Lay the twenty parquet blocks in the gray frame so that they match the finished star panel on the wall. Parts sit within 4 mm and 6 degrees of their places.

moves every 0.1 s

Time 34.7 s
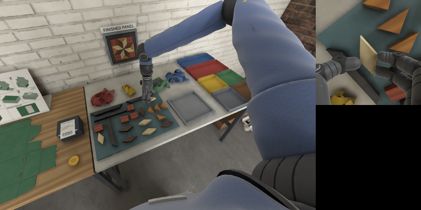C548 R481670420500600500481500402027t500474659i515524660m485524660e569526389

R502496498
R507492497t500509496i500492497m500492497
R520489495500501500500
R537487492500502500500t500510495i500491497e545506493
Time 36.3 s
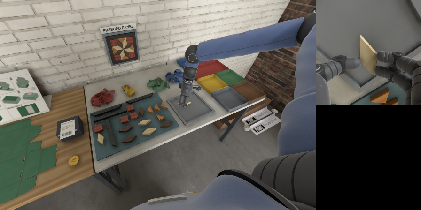C548 R543671411499600500470499405026t500474659i515523661m485523660e630536368

Re503509499
hold
R499499499
hold
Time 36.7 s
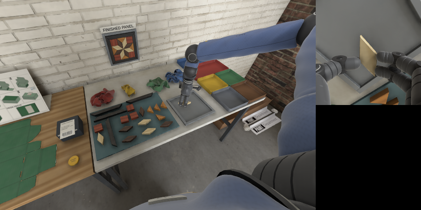C548 R543671411500600500470500405026t500474659i515523661m485523660e630538368

hold
hold
R500506498
R500514498
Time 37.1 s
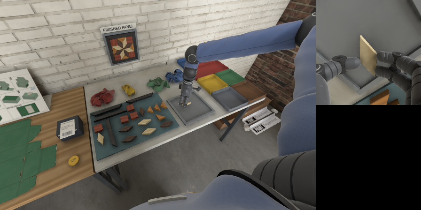C548 R544673411500600499470499405026t500474659i515523661m485523660e630538368

R500514499501500500500
R500509499
R500505498
R499502499
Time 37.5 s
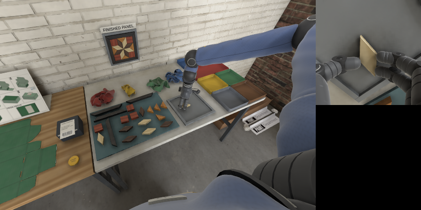C548 R544678411500600500470500405026t500474659i515523661m485523660e630541368

R498500499
hold
R499499499
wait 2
Rt500509495i500493497m500493497
Rt500500499i500499500m500499500
Rt500498500i500502500m500502500
Rt500497500i500503500m500503500
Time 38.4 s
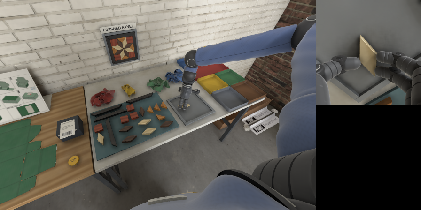C548 R543678411500600500470500405027t500474659i515523661m485523660e629541369

Rt500496500i500505500m500505500
hold
Rt500499500i500502500
hold
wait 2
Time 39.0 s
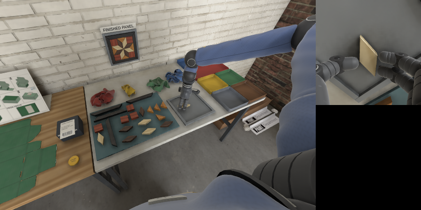C548 R544678411500600500470500405035t500471659i515528661m485528661e630541369

R500489499
R500479499
R495472497500499500500
R488471492e496486501
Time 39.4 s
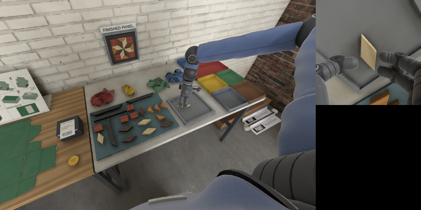C548 R543671411499600500471500404035t500471659i515528661m485528661e631539367

R472478486499497500500
R457488478499494499500
R448494472500493499500m500499500e466497521
R444496467500492500500e460496522
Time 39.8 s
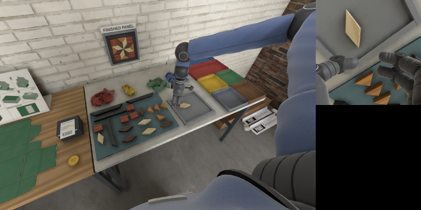C548 R527665403500600500478500403035t500471659i515528661m485528661e620535373

R443498465500492500500e458499522
R442498465500492500500e454502522
R442498467499492500500e451501521
R441498468499492501500e447501519
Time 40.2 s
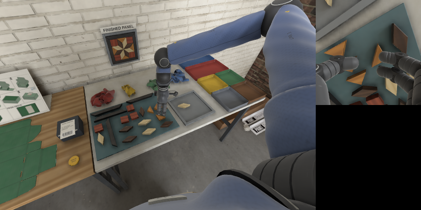C548 R502665388501600500490500401034t500471659i515528661m485527661e599534383

R442500468500493501500e448505517
R448503470500493501500e449506513
R457510475500494500500
R469514483500496500500
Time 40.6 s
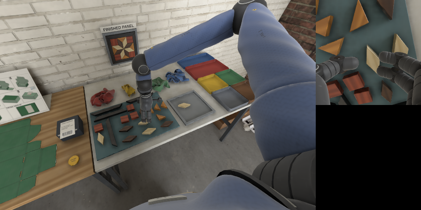C548 R480666375501600500500500400034t500471659i515528661m485527661e576534390

R481513490
R492511495499499501500
R498507497
R499503498
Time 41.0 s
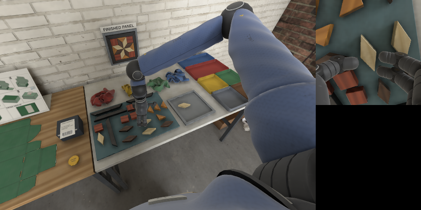C548 R475672373500600499502499400034t500471659i515528661m485527661e570539391

hold
hold
hold
hold
R500504499
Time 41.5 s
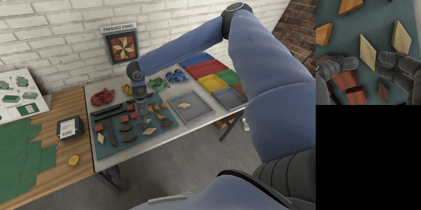C548 R475672373500600499502499400034t500471659i515528661m485527661e570539391

R500509500
R499510500501499500500
R499508500
R499505499
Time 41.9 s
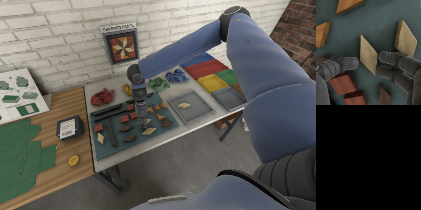C548 R475676373500600500503500400034t500471659i515528661m485527661e569542391

R500502498
R500500498
hold
Rt500504500i500495500m500495500
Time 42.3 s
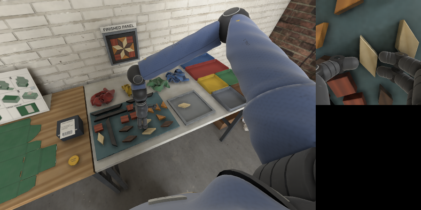C548 R475677373500600500503500400034t500471659i515528661m485527661e569543391

Rt500505500
Ri500494500m500494500
Rt500499499i500499499m500499499
Rt500502498i500497498m500497498
R499495499
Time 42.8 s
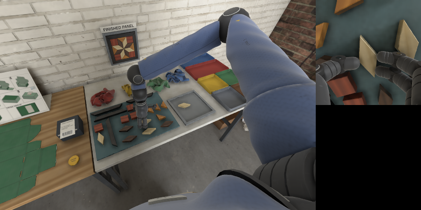C548 R475677373500600500503500400028t500473659i515524660m485523660e569543391

R500491499t500504499e501494499
R500487499e502492499
R499484498i500497499m500497499e503492499
R499486498t500504498e503492499
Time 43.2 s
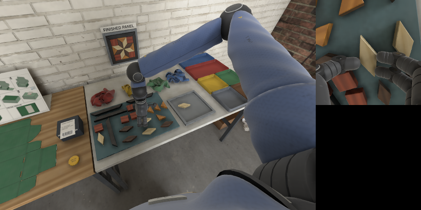C548 R475673373500600500503500400027t500474659i515523660m485523660e570540391

R500490499t500505498i500496499m500496499
hold
R499497499t500506497i500495498m500495498
hold
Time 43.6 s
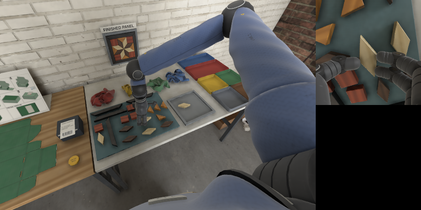C548 R475670373500600500503500400027t500474659i515523660m485523660e570538391

Rt500507497i500494498m500494498
R500498499
R504494500500498500500t500508496i500493497m500493497
R510490501500495500500
R525487506500489500500t500510495i500492497m500492497
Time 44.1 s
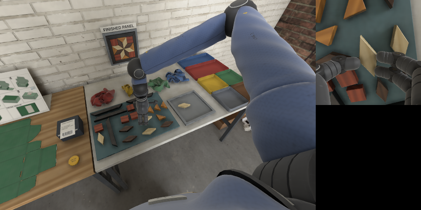C548 R477668373500600500507500400027t500474659i515523660m485523660e573536390

R541487511500483500500
R553491514500478500500e555488486
R557495516500476500500t500511494i500491496m500491496
R557498516500475499500
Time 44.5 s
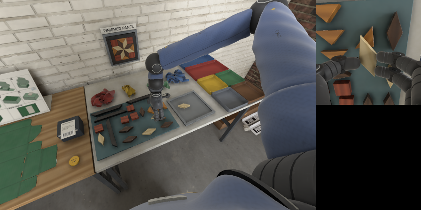C548 R498666380499600500537500407027t500474659i515523660m485523660e595533384

R558500516500475499500
R556498516500475499500t500513494i500490496m500490496e555497475
R558498516500475499500e552497473
R558497516500475499500e551499471
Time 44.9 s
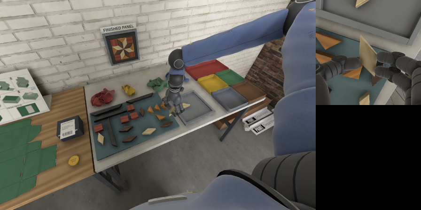C548 R524665388499600500569500428026t500474659i515523661m485523661e619531374

R559498516500475499500t500514493i500489495m500488495
R556501515501476499500e548516469
R551503515501477499500t500515492i500488494e543519471
R541508513500481499500e529514479
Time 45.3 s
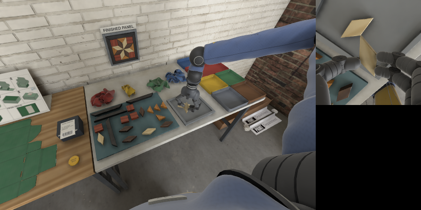C548 R548666395500600500590500457026t500474659i515523661m485523661e640536360

R528512510500486499500t500516491i500487494m500487494e516509488
R515512505501492499500e508510494
R508509502501496500500e508512494
R502505500e506512496
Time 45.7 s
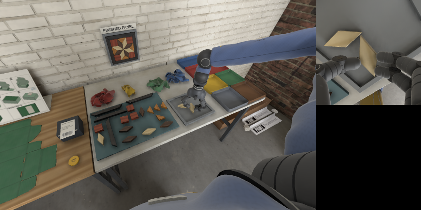C548 R557671398500600500596500471026t500474659i515523661m485523661e645539357

R500501499e503511498
hold
hold
hold
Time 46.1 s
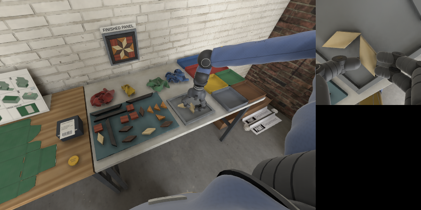C548 R557672399500600500596500471026t500474659i515523661m485523661e646541356

hold
R500505499
R500510499
R500511499
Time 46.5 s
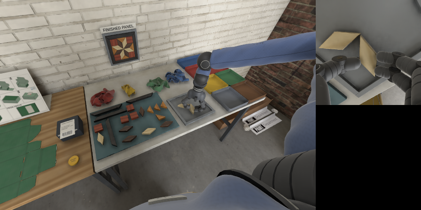C548 R557675399500600500596500471026t500474659i515523661m485523661e645542357

R499508499
R499505499
R500502499
R500501498
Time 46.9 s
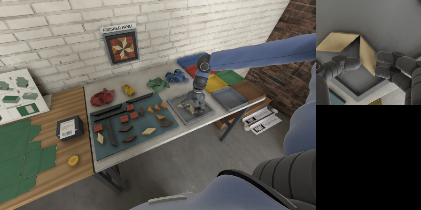C548 R557678399500600500596500471026t500474659i515523661m485523661e645544357

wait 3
Rt500508496i500493497m500493497
Rt500500499i500499500m500499500
Rt500498500i500502500m500502500
Rt500497500i500503500m500503500
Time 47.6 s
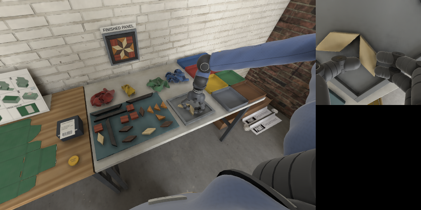C548 R557678399500600500596500471027t500474659i515523661m485523661e645544357

Rt500496500i500505500m500505500
hold
Rt500499500
hold
Rt500501500
Rm500500499
Ri500500499
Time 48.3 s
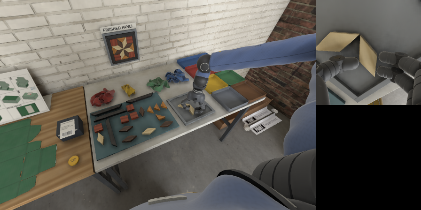C548 R557678398500600500596500471034t500471659i515528660m485527660e645544357

hold
hold
R499488499
R499477498
R495471496
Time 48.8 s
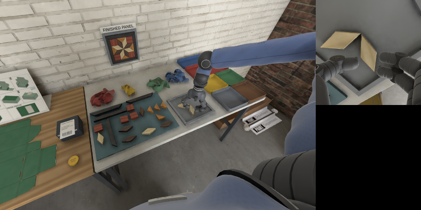C548 R557672398500600500596500471034t500471659i515528660m485527660e646542356

R488471492500501499500e497488502
R472478485500505499500e486489512
R456489476500508499500e474495522
R445497471499510500500e463498529
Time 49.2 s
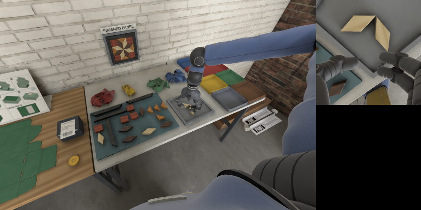C548 R543665391500600501593500463034t500471659i515528660m485527660e640539361

R440499468499511500500e457499532
R439499466500511500500e454499532
R440498465500511500500e450501531
R441498464500511501500e449503528
